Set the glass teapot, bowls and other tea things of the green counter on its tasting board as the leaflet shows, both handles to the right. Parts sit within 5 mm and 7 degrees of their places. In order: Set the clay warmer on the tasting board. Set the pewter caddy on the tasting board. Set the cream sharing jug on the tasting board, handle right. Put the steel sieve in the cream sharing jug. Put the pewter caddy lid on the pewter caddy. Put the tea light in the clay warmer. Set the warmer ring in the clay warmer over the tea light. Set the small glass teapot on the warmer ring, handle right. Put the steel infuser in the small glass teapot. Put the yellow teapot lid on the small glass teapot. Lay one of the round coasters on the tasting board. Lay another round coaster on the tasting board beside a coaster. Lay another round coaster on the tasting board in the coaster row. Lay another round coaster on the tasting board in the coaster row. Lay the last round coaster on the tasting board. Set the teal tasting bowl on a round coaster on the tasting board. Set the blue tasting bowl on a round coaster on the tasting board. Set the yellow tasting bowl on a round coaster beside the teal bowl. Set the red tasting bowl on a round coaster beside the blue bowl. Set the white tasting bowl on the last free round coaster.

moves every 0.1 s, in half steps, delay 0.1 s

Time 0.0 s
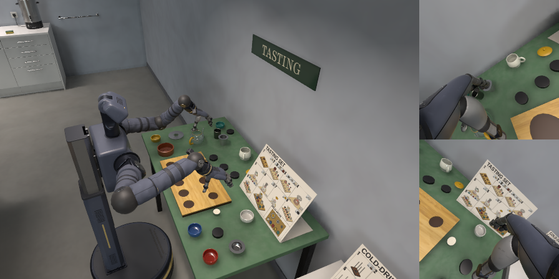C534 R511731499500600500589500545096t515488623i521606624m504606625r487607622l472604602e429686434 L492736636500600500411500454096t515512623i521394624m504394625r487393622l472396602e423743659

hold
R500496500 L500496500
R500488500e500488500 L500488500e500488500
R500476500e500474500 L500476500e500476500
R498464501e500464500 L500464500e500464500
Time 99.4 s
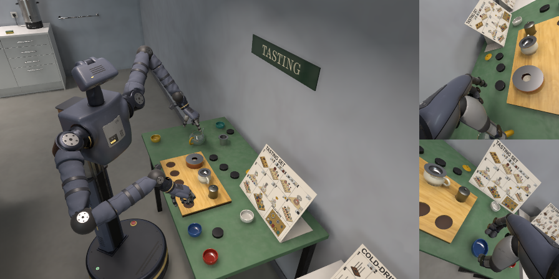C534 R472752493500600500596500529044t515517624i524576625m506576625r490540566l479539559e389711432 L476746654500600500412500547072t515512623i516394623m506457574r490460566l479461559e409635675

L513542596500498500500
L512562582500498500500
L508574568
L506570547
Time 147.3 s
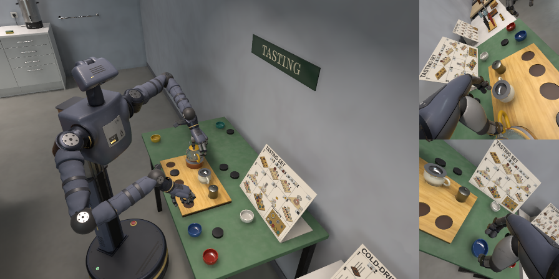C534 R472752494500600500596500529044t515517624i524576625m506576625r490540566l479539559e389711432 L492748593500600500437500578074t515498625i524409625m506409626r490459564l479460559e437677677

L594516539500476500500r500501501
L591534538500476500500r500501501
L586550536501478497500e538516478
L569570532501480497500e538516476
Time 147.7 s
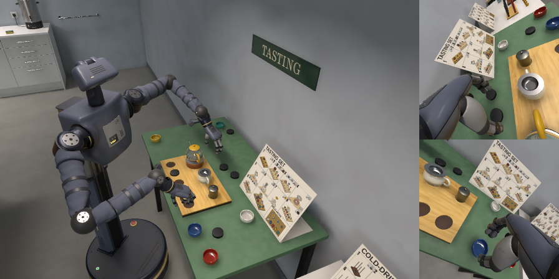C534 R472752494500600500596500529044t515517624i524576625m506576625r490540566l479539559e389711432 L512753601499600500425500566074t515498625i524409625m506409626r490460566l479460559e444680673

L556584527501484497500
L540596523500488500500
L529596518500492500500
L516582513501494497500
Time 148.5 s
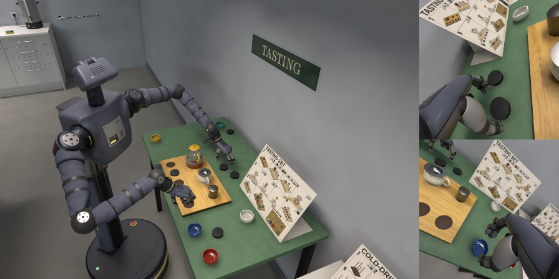C534 R472752494500600500596500529044t515517624i524576625m506576625r490540566l479539559e389711432 L525782608500600500417500555074t515498625i524409625m506409626r490460566l479460559e454690664

hold
L500520500
L502538499
L502542499
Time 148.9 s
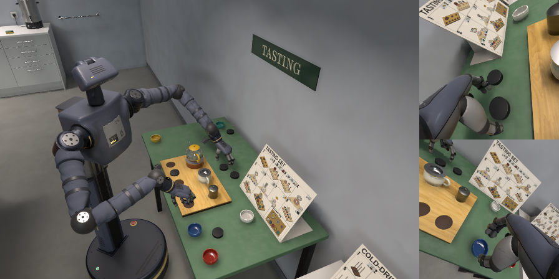C534 R472752494500600500596500529044t515517624i524576625m506576625r490540566l479539559e389711432 L525784608499600500417500555074t515498625i524409625m506409626r490460566l479460559e455692663

L500532500
L500518500
L500506500
hold
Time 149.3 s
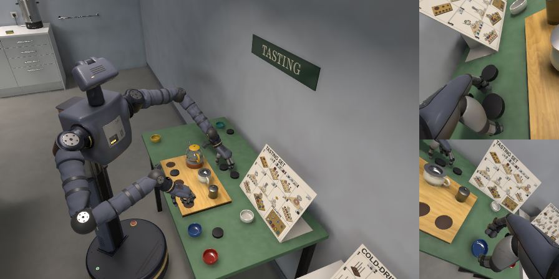C534 R472752494500600500596500529044t515517624i524576625m506576625r490540566l479539559e389711432 L525790608500600500417500555074t515498625i524409625m506409626r490460566l479460559e456694661

Lt500497500i500505500m500504500
Lt500489500i500513500m500512500
Lt500489500i500513500
Lt500490500i500512500m500512500
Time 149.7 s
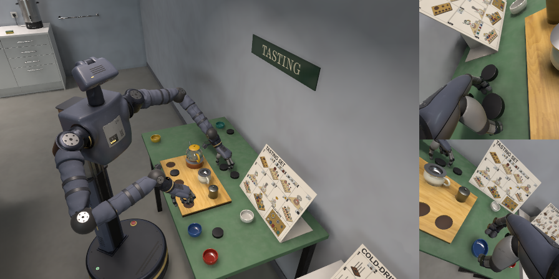C534 R472752494500600500596500529044t515517624i524576625m506576625r490540566l479539559e389711432 L525790608500600500417500555059t515491625i524418625m506416626r490460566l479460559e456694661

Lt500490500i500505500m500506500
Lt500501500i499500500m500501500
Lt501494499i499502499m500502498r500500499
Lt501486498i499506499m500506498r500500497l500500497
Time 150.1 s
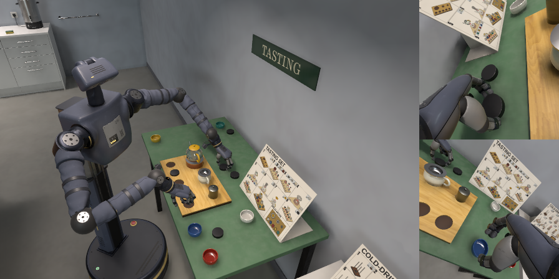C534 R472752494500600500596500529044t515517624i524576625m506576625r490540566l479539559e389711432 L525790608500600500417500555052t515488625i524422625m506421626r490460566l479460559e456694661

Lt501481497i500509499m500509498
Lr500500497
L500496500t501481497i499511499m500511498r500500497l501499498
L500484500l501499498
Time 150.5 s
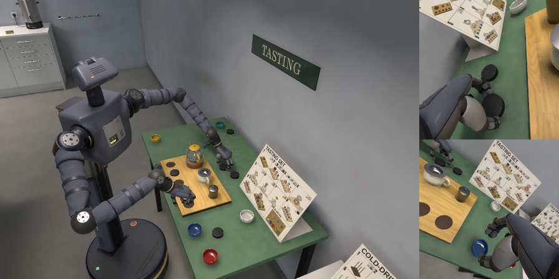C534 R472752494500600500596500529044t515517624i524576625m506576625r490540566l479539559e389711432 L525790608500600500417500555049t515486624i524423625m506422625r490460562l479460556e456694661

L500468500r500500497l500499498
L500460500r500500497l500500498
L499460498
L500474500r500499498l500499498
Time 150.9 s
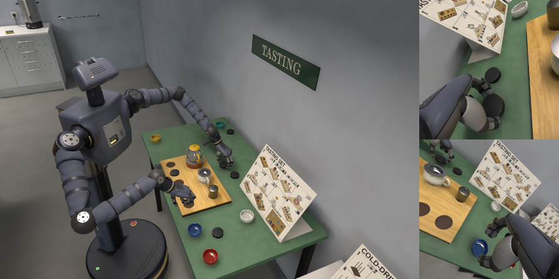C534 R472752494500600500596500529044t515517624i524576625m506576625r490540566l479539559e389711432 L525784608500600500417500555048t515486624i524424626m506423625r490460559l479459553e454691664

L500490500
L500498500
Lr499499499l500500499
L499494498
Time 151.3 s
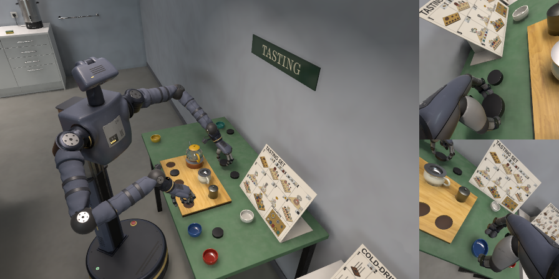C534 R472752494500600500596500529044t515517624i524576625m506576625r490540566l479539559e389711432 L525781608500600500417500555048t515486624i524424626m506423625r490459557l478458552e454690664

L494474492
L489450479500502500500r500499499
L474444452500506500500
L457448427500510500500e503484501
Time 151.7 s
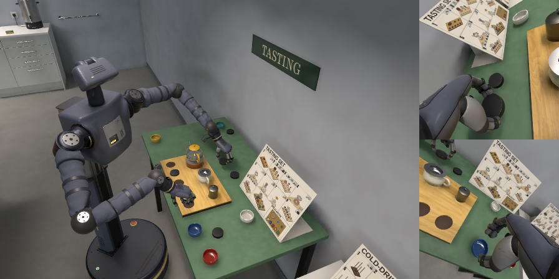C534 R472752494500600500596500529044t515517624i524576625m506576625r490540566l479539559e389711432 L524774604500600500417500556048t515487624i524424626m506423625r490458556l478459551e452688666

L444454417500512500500
L437460415500512500500
L428476419500514500500
L420488425501514502500
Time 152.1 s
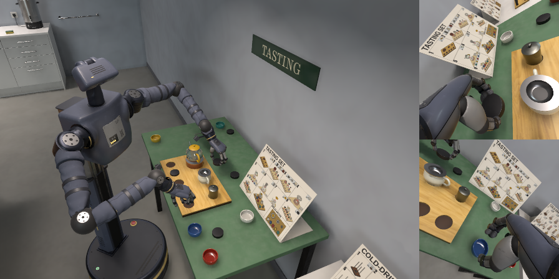C534 R472752493500600500596500529044t515517624i524576625m506576625r490540566l479539559e389711432 L511765587500600500423500563048t515486624i524424626m506423625r490458556l478459551e453687665

L410496433501514502500
L403500442498516501500
L399500453498516501500
L396502463500514500500
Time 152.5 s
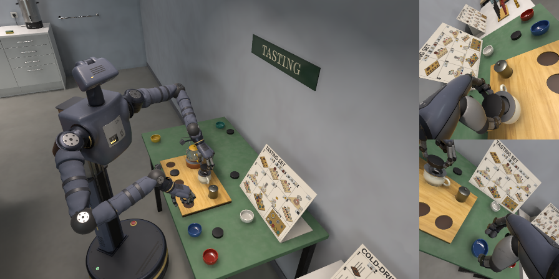C534 R472752493500600500596500529044t515517624i524576625m506576625r490540566l479539559e389711432 L488764572500600500431500573048t515486624i524424626m506423625r490458556l478459551e454690664

L394514472500514500500
L397530481501512502500e498522496
L407552490501510502500e499530492
L420568496498510501500
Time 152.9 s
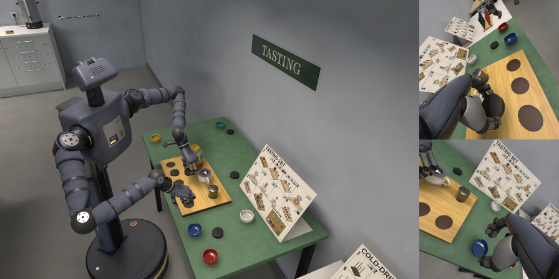C534 R472752494500600500596500529044t515517624i524576625m506576625r490540566l479539559e389711432 L469769568500600500437500578048t515486624i524424626m506423625r490458556l478459551e453695663

L444568499498508501500
L468556500
L487532501
L496510502
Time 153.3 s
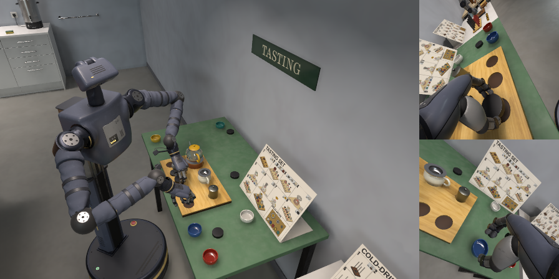C534 R472752494500600500596500529044t515517624i524576625m506576625r490540566l479539559e389711432 L458782568500600499441500580048t515486624i524424626m506423625r490458556l478459551e452702662

hold
hold
L501504502
L503510501
